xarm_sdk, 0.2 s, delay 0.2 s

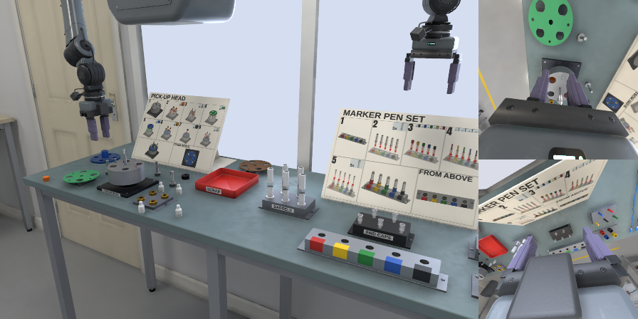R 434 -483 359, 0 0 -100, 0 -100 0, 94. L -29 413 179, 0 0 -100, 99 13 0, 36. Base. Camera -606 -776 496, 69 65 -32, 68 -74 -2
right.set_servo_cartesian([434.2, -483.4, 358.8, -180.0, 0.0, 0.0])
right.set_gripper_position(850)
left.set_servo_cartesian([-29.5, 412.7, 178.5, -180.0, 0.2, 97.5])
left.set_gripper_position(326)
base.move(0.0, 0.0, 0.0)

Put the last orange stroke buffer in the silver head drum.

left.set_servo_cartesian([-78.6, 485.1, 137.3, -180.0, 0.2, 98.4])
base.move(-0.3, 0.1, 0.0)
